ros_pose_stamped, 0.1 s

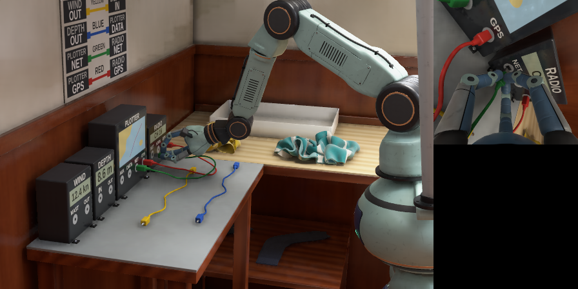R 652 -190 881, 90 0 -43, 22 -86 45, 6, tips 0 -14 145, 4 1 142, -12 7 146. Base. Camera 15 1644 1487, 24 -93 -29, -97 -26 2
pose: {position: {x: 0.6518, y: -0.1896, z: 0.8806}, orientation: {x: 0.816, y: 0.221, z: 0.515, w: 0.138}}
gripper: {position: 0.0057}
thumb: {thumb_x: 0.0000, thumb_y: -0.0142, thumb_z: 0.1452}
index: {index_x: 0.0040, index_y: 0.0014, index_z: 0.1418}
middle: {middle_x: -0.0121, middle_y: 0.0073, middle_z: 0.1457}
base: {forward: 0.0000, left: 0.0000, turn_left: 0.000}

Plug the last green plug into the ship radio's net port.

pose: {position: {x: 0.6564, y: -0.1897, z: 0.8813}, orientation: {x: 0.816, y: 0.221, z: 0.516, w: 0.139}}
gripper: {position: 0.0000}
thumb: {thumb_x: -0.0020, thumb_y: 0.0028, thumb_z: 0.1354}
index: {index_x: 0.0032, index_y: 0.0004, index_z: 0.1413}
middle: {middle_x: 0.0039, middle_y: -0.0128, middle_z: 0.1307}
